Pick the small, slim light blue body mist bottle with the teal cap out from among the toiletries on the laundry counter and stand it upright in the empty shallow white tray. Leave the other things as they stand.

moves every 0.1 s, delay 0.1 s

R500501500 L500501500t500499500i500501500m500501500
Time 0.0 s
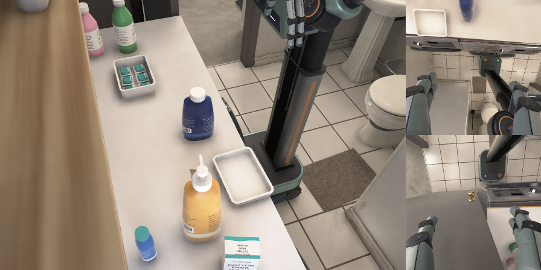C551 R488639593500600500531500405126t500425646i512574647m488574647e552570639 L549618434500600500469500595126t500575645i512426647m488426647e627573441

L497500499501500502500t500491500i500509500m500509500
L492499497503499505500t500488500i500512500m500512500
L481496493506498510500t500489500i500511500m500511500
L469493489510498516500t500492500i500511500m500511500
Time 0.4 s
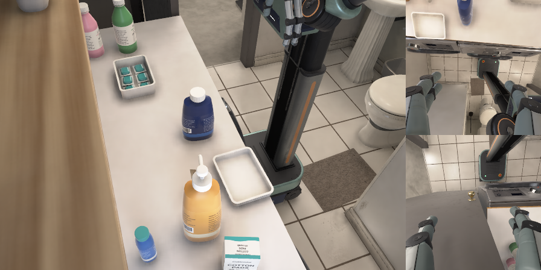C551 R488639593500600500531500405126t500425646i512574647m488574647e552570639 L547618433495600503468496595111t500565646i512436647m488436647e627574440

L458490484514496522500t500494500i500511500m500511500
L452487481517495526500t500494500i500511500m500511500
L449484477521493528500t500494500i500511500m500511500
L449483475523492529500t500493500i500511500m500511500
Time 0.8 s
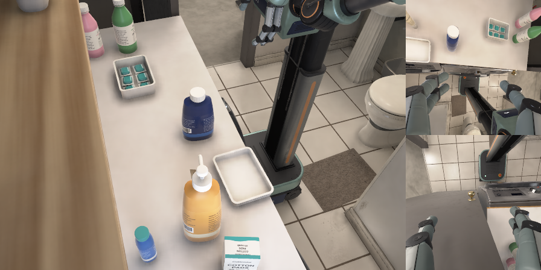C551 R488639593500600500531500405126t500425646i512574647m488574647e552570639 L527612427463590523469465588090t500556646i512449647m488449647e624582427

L452483472524492529500t500492500i500510500m500510500
L453482469526491529500t500492500i500505500m500505500
L456481466528490529500t500491500i500503500m500503500
L458482463529489528500t500496500i500500499m500500499
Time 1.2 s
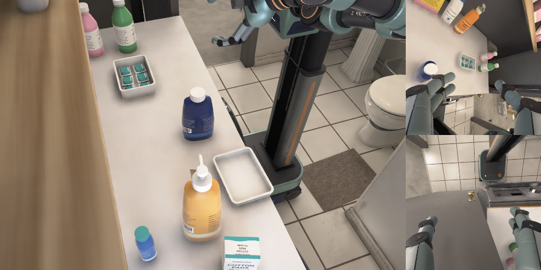C551 R488639592500600500531500405126t500425646i512574647m488574647e551570639 L506604415428554544482425564071t500547646i512459647m488459647e619601410

L462483460529488527500t500496499i500508499m500508499
L465484459530488526500t500499499i500501500m500501500e476560482
R501501501 L470485460529489524500t500496499i500503500m500503500e482544490
L475488458528488522500t500497500i500497500m500497500e479543494
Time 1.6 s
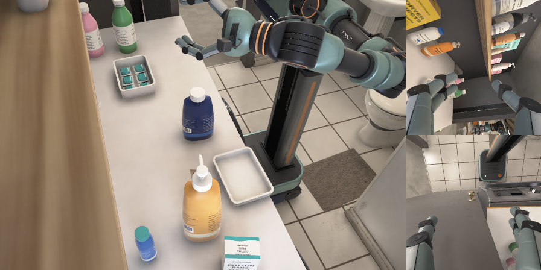C551 R488639592500600500531500405126t500425646i512574647m488574647e552570639 L490595398410502543509403524063t500543645i512463646m488463646e610627400

L478489456529487522500i500498500m500498500e470554497
L478491452531486522500
L479494450532486521500
L481497449534485520500
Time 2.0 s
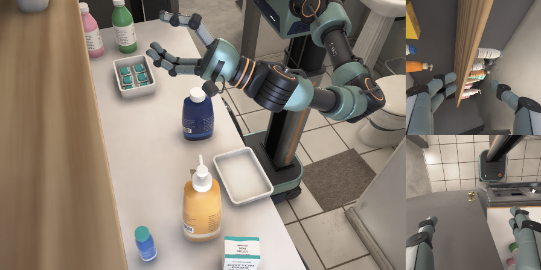C551 R488639592500600500531500405126t500425646i512574647m488574647e552570639 L480590378410460517538409486061t500540645i512461646m488461646e598648399

L483499450534485518500
L485502451535485516500
L486506452536485514500
L487511453537485512500
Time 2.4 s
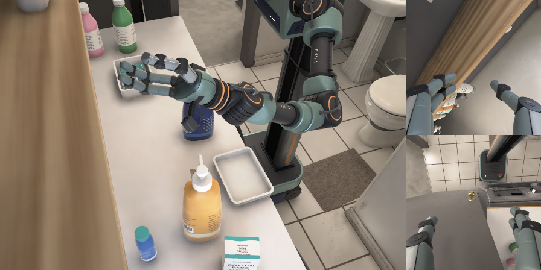C551 R488639592500600500531500405126t500425646i512574647m488574647e552570639 L473590355424441472564437456062t500540645i512461646m488461646e579664404

L487516457538485509500
L487522460539485506500
L487529466539486503500
L488538471540487501500
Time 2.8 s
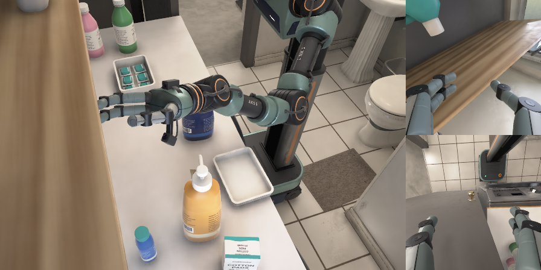C551 R488639592500600500531500405126t500425646i512574647m488574647e552570639 L467599335440462430580474446062t500540645i512461646m488461646e559667411

L490545479539487498500
L492552486539488495500
L495555494537489492500
L498556503533490490500
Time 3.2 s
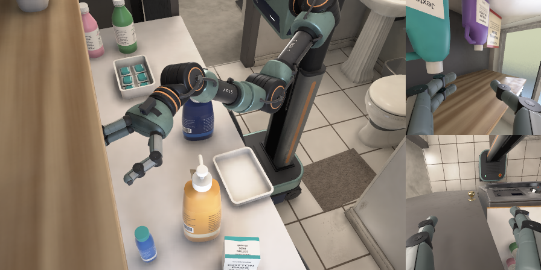C551 R488639592500600500531500405126t500425646i512574647m488574647e552570639 L462620327454510412589499454062t500540645i512461646m488461646e543660417

L501554509530491490500
L503551512527492490500
L504544513522494491500
L505534513516495492500
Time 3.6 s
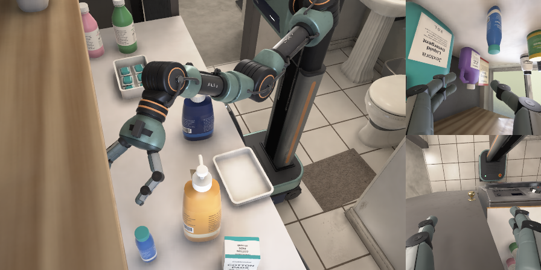C551 R488639592500600500531500405126t500425646i512574647m488574647e552570639 L462644331469551420594502465062t500540645i512461646m488461646e535652421

L505523510511497494500
L504512506506498497500
L503505502503499499500
L502502501
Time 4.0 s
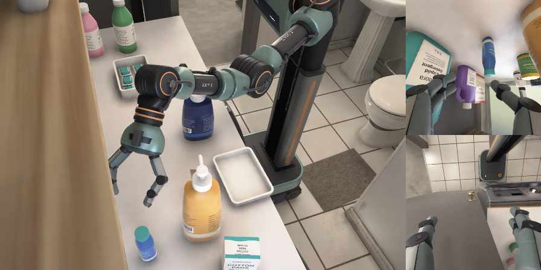C551 R488639592500600500531500405126t500425646i512574647m488574647e552570639 L463653334476564427595500469062t500540645i512461646m488461646e533649422

hold
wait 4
L502500501
hold
hold
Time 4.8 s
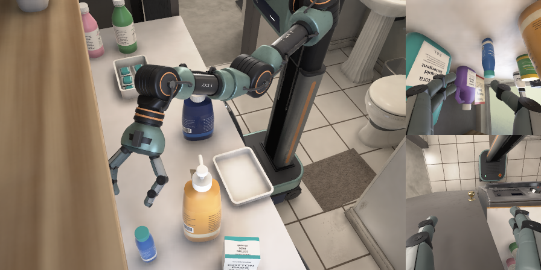C551 R488639592500600500531500405126t500425646i512574647m488574647e552570639 L463653334477564427595500469062t500540645i512461646m488461646e533649422

L502499500
hold
L501500497
L500502492499499500500
L503501485
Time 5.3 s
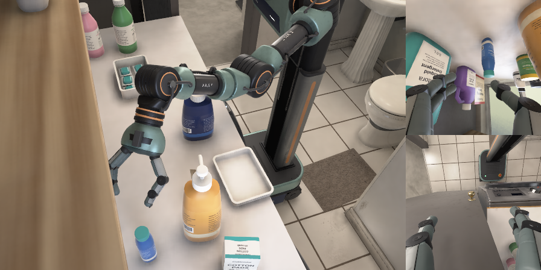C551 R488639592500600500531500405126t500425646i512574647m488574647e552570639 L463653334477564427595500469062t500540645i512461646m488461646e533649422

L506499479499499501500
L511501475
L514505476
L513513481500499500500
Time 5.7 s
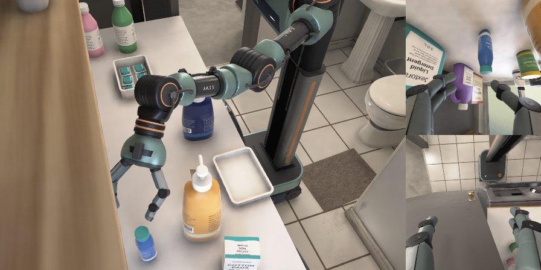C551 R488639592500600500531500405126t500425646i512574647m488574647e552570639 L465653325477563426596500471062t500540645i512461646m488461646e534642420

L511520485
L507526492
L506528496499500500500
L504526499
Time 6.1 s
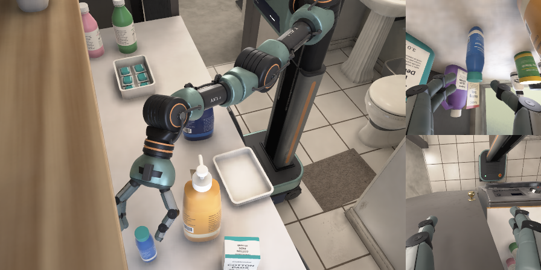C551 R488639592500600500531500405126t500425646i512574647m488574647e552570639 L469661319478564426596500472062t500540645i512461646m488461646e536642418

L502524501
L501518502
L501513503
L501508502
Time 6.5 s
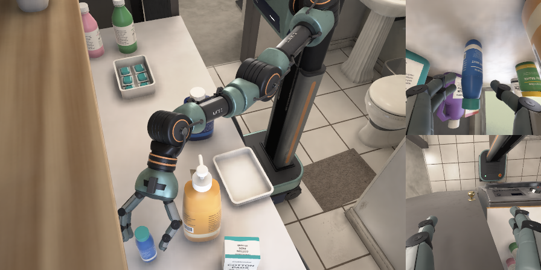C551 R488639592500600500531500405126t500425646i512574647m488574647e552570639 L470671318478563425596500472062t500540645i512461646m488461646e538649418

L501504501
hold
L501500501
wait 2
Lt500498500i500502500m500502500
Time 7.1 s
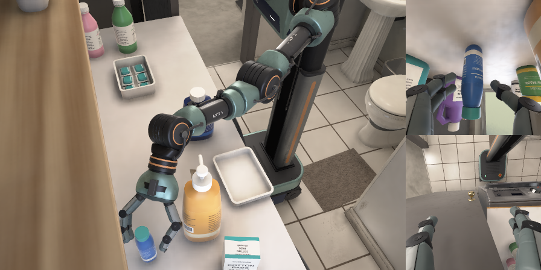C551 R488639592500600500531500405126t500425646i512574647m488574647e552570639 L470673319478563425596500472062t500540645i512461646m488461646e538651418

Lt500489500i500511500m500511500
Lt500488500i500512500m500512500
Lt500488500i500512500m500512500
Lt500488500i500512500m500512500
Lt500498500i500501500m500501500
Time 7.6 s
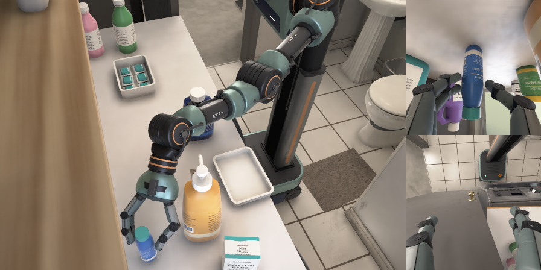C551 R488639592500600500531500405126t500425646i512574647m488574647e552570639 L470673319478563425596500472039t500528645i512472647m488472647e538651418

Lt500497498i500502499m500502499
Lt500492497i500505498m500505498
Lt500490497i500508498m500507498
L501496501
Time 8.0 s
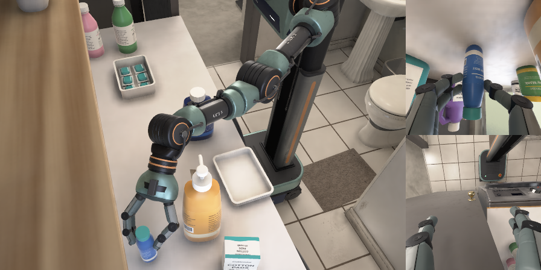C551 R488639592500600500531500405126t500425646i512574647m488574647e552570639 L470673319478563425596500472033t500525645i512475646m488475646e538651418

L500491502t500490497i500510498m500509498
L497481504500501501500
L494472508500502501500
L490464516500504500500t500489497
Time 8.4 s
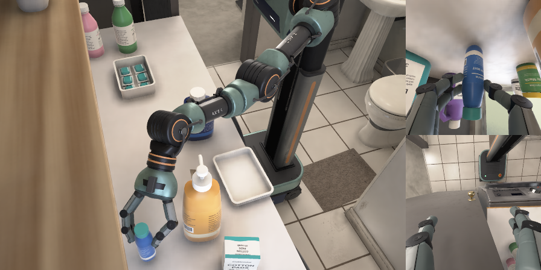C551 R488639592500600500531500405126t500425646i512574647m488574647e552570639 L469669319478563426596500471032t500524645i512475646m488476646e538649418

L487462524500506500500
L489462530500508500500
L492462535500510500500
L502465538500511500500
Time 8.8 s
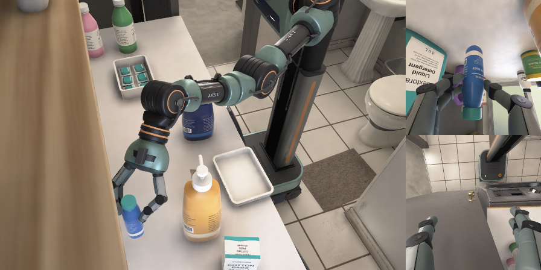C551 R488639592500600500531500405126t500425646i512574647m488574647e552570639 L464654328471563428593500463032t500524645i512475647m488476646e535648419

L511468539500512500500
L522473537500511500500
L531476535500510500500
L539481530501507500500
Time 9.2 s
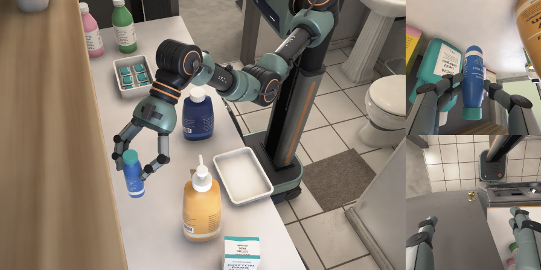C551 R488639592500600500531500405126t500425646i512574647m488574647e552570639 L467640344460563433586500449032t500524645i512475647m488476646e540656418

L544485526501504500500
L547491522
L550496519500498500500
L551503517501494499500
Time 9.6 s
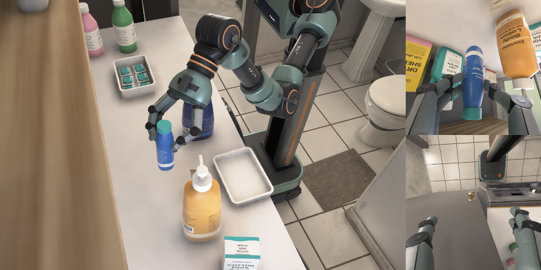C551 R488639592500600500531500405126t500425646i512574647m488574647e552570639 L484633356455562436582500443032t500524645i512475647m488476646e554661410

L551510516501491499500
L547519514501487500500
L544526513501484500500
L539533514501482500500
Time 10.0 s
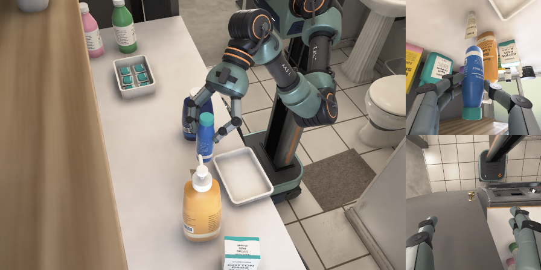C551 R488639592500600500531500405126t500425646i512574647m488574647e552570639 L505637362463562431588500453032t500524645i512475647m488476646e578660402

L534538515501481500500
L527540514501483500500
L520538512500485500500
L514533509501488500500
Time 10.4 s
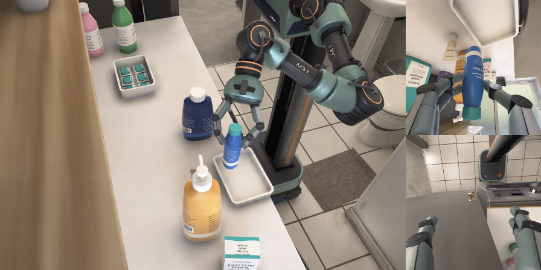C551 R488639592500600500531500405126t500425646i512574647m488574647e552570639 L519652368482562424597501477032t500524645i512475647m488476646e600650399

L509526506501492500500
L506516503
L503508502500498500500
hold
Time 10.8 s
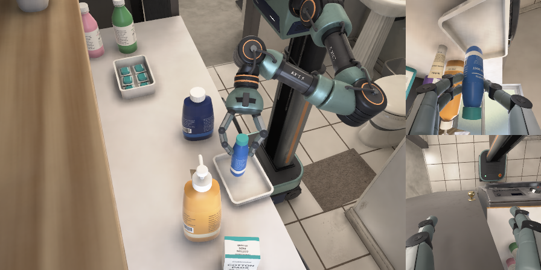C551 R488639592500600500531500405126t500425646i512574647m488574647e552570639 L523663370491563423599501489032t500524645i512475647m488476646e602653400

L500501501501500500500
hold
hold
L501504501502500500500
